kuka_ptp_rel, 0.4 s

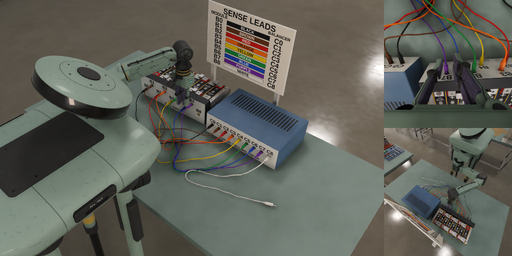R joints -72 107 77 96 -109 -101 -27, 691 180 131, 0 0 -100, 2 100 0, 22. Torso joints 564. Base. Camera -272 -708 1138, 56 49 -67, 66 -75 0

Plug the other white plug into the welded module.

PTP_REL {A1 4.12, A2 0.37, A3 -1.99, A4 10.22, A5 -2.55, A6 1.67, A7 -2.74}
